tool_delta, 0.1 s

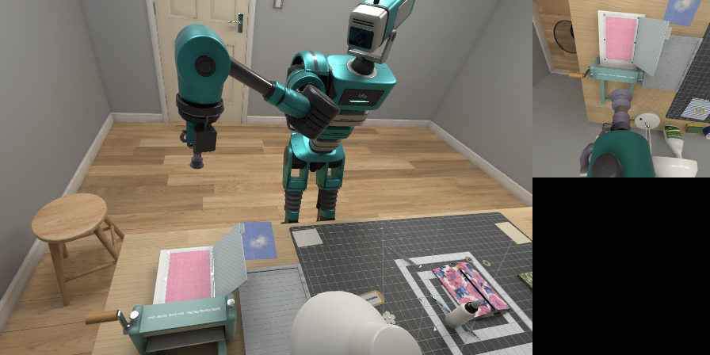R -91 292 375, -9 100 -3, 87 9 48, 40. Camera 695, 8 63 77, 99 -12 0

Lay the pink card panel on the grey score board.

R485486573500500485500
